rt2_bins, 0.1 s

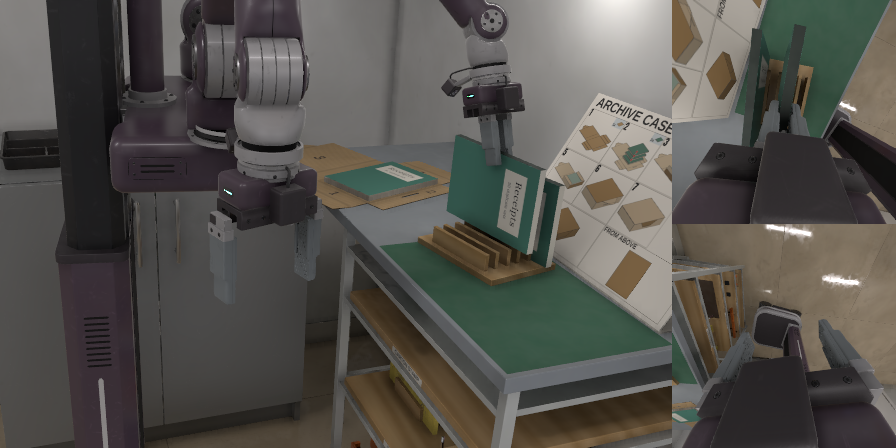R 70 -486 183, 0 0 -100, -89 -45 0, 94. L 518 -78 185, 11 -32 -94, -94 -33 0, 16. Base. Camera -29 -1225 552, 21 90 -38, 98 -21 5

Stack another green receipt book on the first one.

0 128 128 128 128 128 128 0 128 128 129 128 128 128 255 128 128 128
